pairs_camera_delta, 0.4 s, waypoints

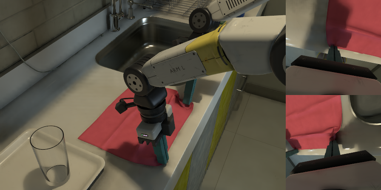R 147 16 991, -14 91 38, 44 -29 85, 2. L 54 169 809, 19 82 54, 46 -56 69, 2. Camera 654, 0 -78 -63

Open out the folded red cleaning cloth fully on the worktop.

R: position x=-1 y=-1 z=+0 rotation rx=+0.7 ry=+0.2 rz=-0.2 grip=+16 | L: position x=-4 y=+9 z=-1 rotation rx=-0.6 ry=+0.0 rz=+0.0 grip=+18
